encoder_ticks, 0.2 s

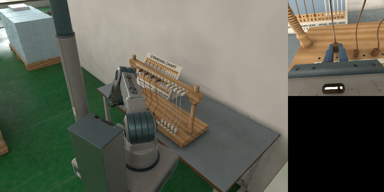R joints -46 82 15 70 -109 73 -34, 596 425 102, 91 -25 -34, -26 -96 1, 13. Torso joints 609. Base. Camera -421 -360 977, 68 48 -55, 58 -82 0
1525,2977,2222,2847,806,2877,1658,13,609,0,0,2048

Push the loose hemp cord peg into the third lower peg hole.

1524,2984,2221,2841,805,2875,1659,0,609,0,0,2048
